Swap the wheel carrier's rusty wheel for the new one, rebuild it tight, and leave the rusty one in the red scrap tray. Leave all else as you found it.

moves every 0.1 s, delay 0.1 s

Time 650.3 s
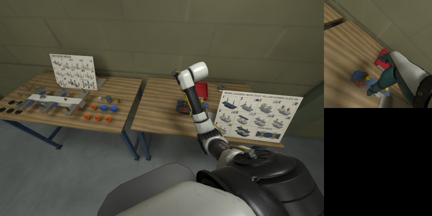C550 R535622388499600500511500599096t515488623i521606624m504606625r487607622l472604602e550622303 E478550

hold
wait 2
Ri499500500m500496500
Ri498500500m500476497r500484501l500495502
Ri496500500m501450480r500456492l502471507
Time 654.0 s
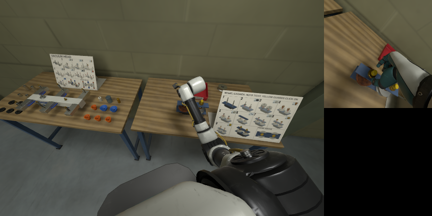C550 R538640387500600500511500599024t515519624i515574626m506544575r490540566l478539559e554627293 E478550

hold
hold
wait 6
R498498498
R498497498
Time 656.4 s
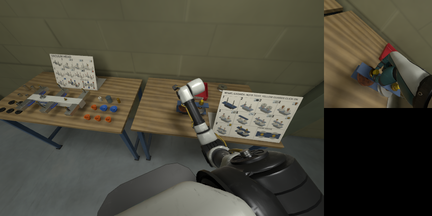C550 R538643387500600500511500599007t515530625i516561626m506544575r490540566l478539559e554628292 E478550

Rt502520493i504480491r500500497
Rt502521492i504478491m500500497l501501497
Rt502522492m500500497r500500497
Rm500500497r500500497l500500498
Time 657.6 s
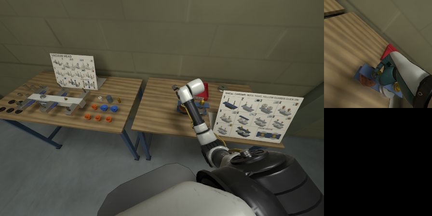C550 R537643387499600500510500599000t515536623i518551623m506544565r490540558l478541552e555628292 E478550

R500498499500500500500m500501499r499501499l500501499
hold
hold
Rt502517494i499490495r500502499
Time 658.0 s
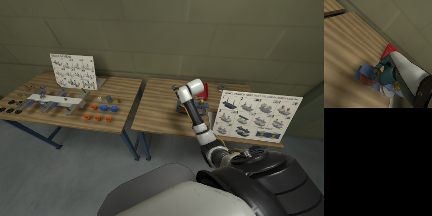C550 R536643387498600499510501599000t516538623i521546622m506545563r490541556l478542551e554628292 E478550

hold
hold
Rt502517493i500492496
hold
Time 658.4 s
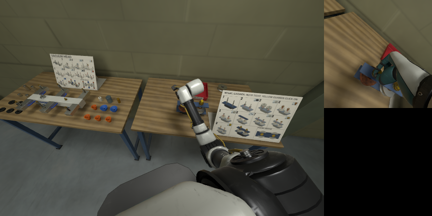C550 R536643387498600499510501599000t514538623i519543621m506545563r490543555l478542551e553628292 E478550

R499499500500500500500
Rt503518493
R500498500
hold
R499499500
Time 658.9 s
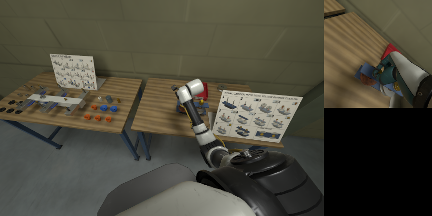C550 R536643386498600499510501599000t514539623i520542621m506545563r490543555l478542551e553628292 E478550

hold
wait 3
Rt503511496i499496498m500500502r500499502l500499501
Rt503498500i498510503m500499506r500497503l501499502
Rt502487502i497524504m500497508r500498508l501498507
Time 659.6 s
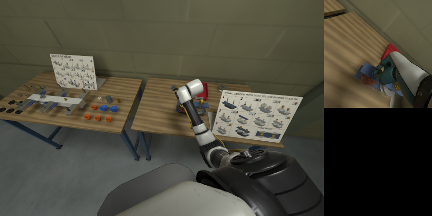C550 R535643386498600499510501599000t513540622i519543621m506545563r490543556l478542551e552629292 E478550

Rt503486502i497527504m500499509r500498508l501498507
Ri497526503m500499504
Rm500500502r500500502l500499503
Rt500498500i499502500m500501501r500500502
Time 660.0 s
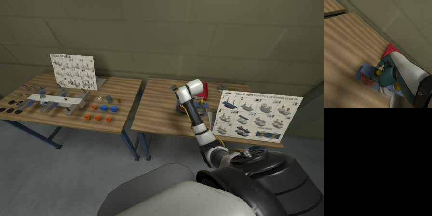C550 R535643386498600499510501599014t515526624i516569625m506543573r490540565l479539558e552628292 E478550

Ri500497500
Ri500496500m500501501r500500501
hold
R504498499
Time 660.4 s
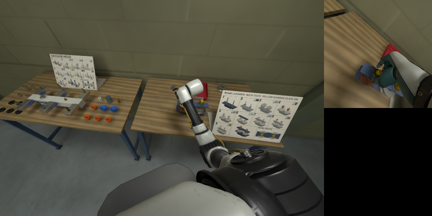C550 R535643386498600499510501599017t515525624i515571625m506543574r490540566l479539560e552628292 E478550

R509497500501500498500
R509497500
hold
hold
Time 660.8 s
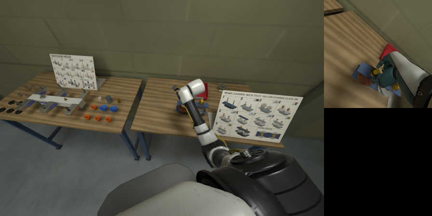C550 R538643386500600500510500599017t515525624i515570625m506543574r490540566l479539560e555628292 E478550

hold
Rt500505500i500496500
hold
Ri500496500
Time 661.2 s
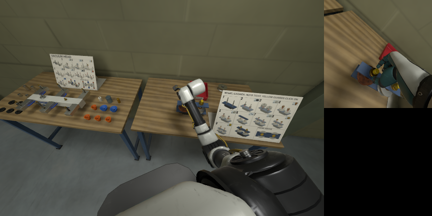C550 R538643386500600500510500599016t515526624i515569625m506543574r490540566l479539560e555628292 E478550

Rt500504500i500496500
Rt500504500i500496500
Ri500495500
Rt499504500i500495500
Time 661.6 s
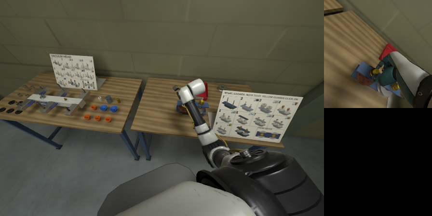C550 R538643386500600500510500599007t515531624i515564625m506544574r490540566l479539560e555628292 E478550

Rt499500500i500497500
Rt500504499i500496499m500500499r500500499l500500499
Rt501506498i501494498m500500497r500500497l501500497
Rt501507498
R499498499t501508498i501493498m500500497r500500497l501500497
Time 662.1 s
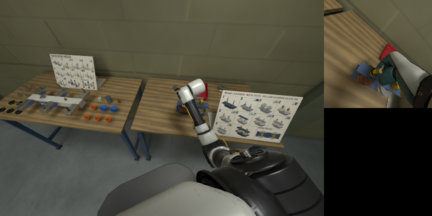C550 R538643386500600500510500599005t515533624i515561625m506544572r490540564l479539558e555628292 E478550

Rm500500497r500500497l500500497
Ri501493498m500500497r500500497
Rm500500497r500500497l500501498
Rt501507498i501494498
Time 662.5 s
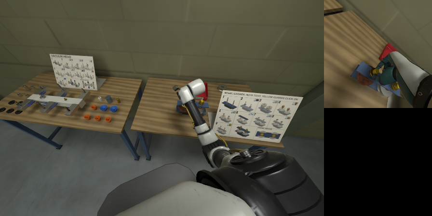C550 R538643386500600500510500599004t515533624i515561625m506544569r490540561l479539555e555628292 E478550

Rt500503499i500497499m499500500r500501500
Rt500499500i500501500m500500502r500500502l500499501
Rt500497500i500503500
Rt500496500i500504500
hold
Rm500500501r500500501l500500501
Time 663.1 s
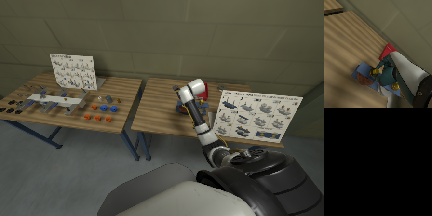C550 R538643387500600500510500599010t515530624i515565625m507544569r490540561l479539555e555628292 E478550

Rm500500502r500500502l500500503
Rm500499503r500501503
R499498499m500499503r500501503l500501503
R498498500m500500502r500500502l500500502
Rm500500502
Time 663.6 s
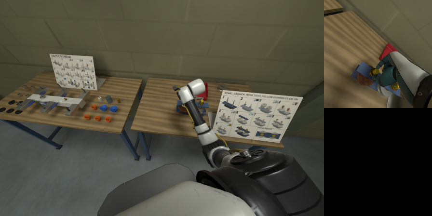C550 R538643387500600500510500599011t515529624i515566625m507543572r490540564l479539558e555628292 E478550

Rr500500501
hold
hold
Rt500505500i500495500
hold
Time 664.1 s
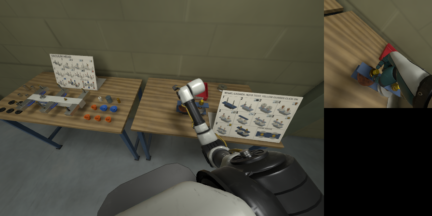C550 R538643387500600500510500599011t515529624i515566625m507543574r490540566l479539559e554628292 E478550

Rt500505500i500495500
R499498499t500499500i500494500
Rt500503499i500497499
Rt501508498i501493498m500500498r500500499l500501499
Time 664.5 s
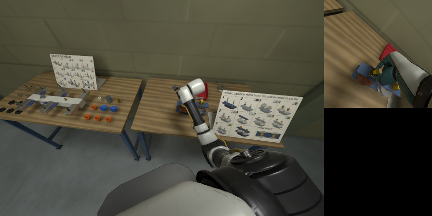C550 R538643387500600500510500599006t515531625i515562626m507543574r490540566l479539559e554628292 E478550

Rt502513496i502490496m500500497r500500497l501500497
Rm500500497l501501497
Rm500500497r500500497
Rt501511497i501490497m500500497r500500497l500500498
Rm500500497l500500498
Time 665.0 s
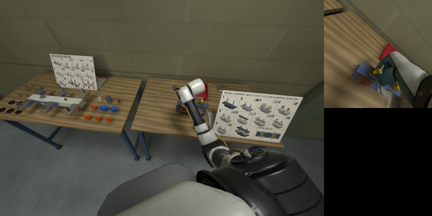C550 R538643387500600500510500599004t515533624i516561625m507543571r490540563l479540556e554628292 E478550

Rm500500497r500500497l500500498
hold
Rt502512497i502489497m500500497r500501497l500501498
Rt502515496i502486496m500500497l500501498
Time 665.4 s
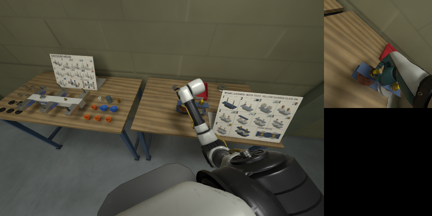C550 R538643387500600500510500599004t514533624i515561625m507543567r490540559l479540554e554628292 E478550

R499497499t503515495i503486495m500500497
R499496500m500501498r499501498l500501499
R499496500l500501499
R499495499
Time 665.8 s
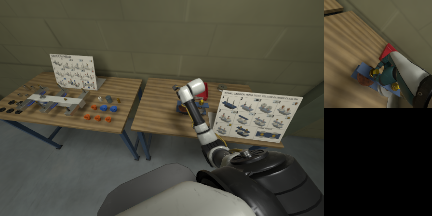C550 R538642387500600500510500599004t514533624i517560625m507544564r490541557l478541552e554628292 E478550

R499494499
R499493499i501487495m500501499r500502499
R499492499
R499494498t503513496i501489496
Rt502508498i501493498
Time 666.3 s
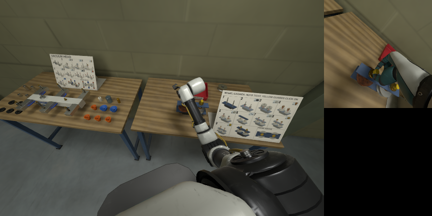C550 R538641387500600500510500599004t515533624i516560625m507545563r490543556l478542551e554627293 E478550

R499498499t501506499i500494499m500499501r500500501
Rt500506499r500499501l500500501
Rm500499502r500499501
Rt499506498r500499501
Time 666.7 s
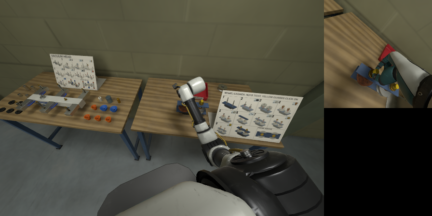C550 R538640387500600500510500599004t516533624i515561626m507545563r490543556l478542551e554627293 E478550

hold
hold
R499494499
R499490499
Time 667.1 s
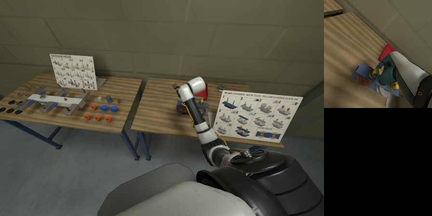C550 R538640387500600500510500599004t516533624i515561626m507544565r490542557l478542552e554627293 E478550

R500486499
R498485500
R491488502500501500500
R483493505
